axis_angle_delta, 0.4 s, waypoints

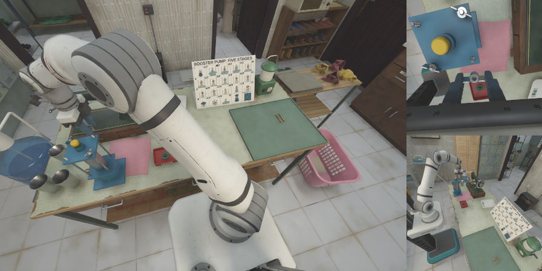R 491 432 316, 0 -1 -100, 99 -15 0, 35. Base. Camera -7 129 801, 56 -17 -81, -30 -96 0

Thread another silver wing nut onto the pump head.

position: 0.0 1.7 -0.6; rotation: 0.07 -0.02 1.00 5.5; gripper: 2.5
base: 0.0 0.0 0.0
